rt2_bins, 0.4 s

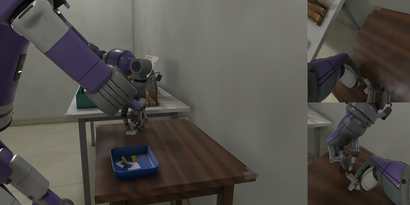R 364 149 33, 0 5 -100, 100 -6 0, 20, tips 14 32 125, 24 61 125, 4 73 125, -10 40 66. L 385 200 37, -34 -55 -77, -21 -75 63, 0, tips 15 -36 124, 16 -58 125, 6 -43 74, -10 -40 66. Base. Camera 256 -712 331, 21 95 -23, 98 -22 0

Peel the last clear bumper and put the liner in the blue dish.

0 129 129 129 130 128 143 204 128 128 128 128 128 128 128 128 128 128 128 128 128 129 127 132 127 129 253 128 128 128 128 128 128 128 128 128 128 128 128 128 128 128
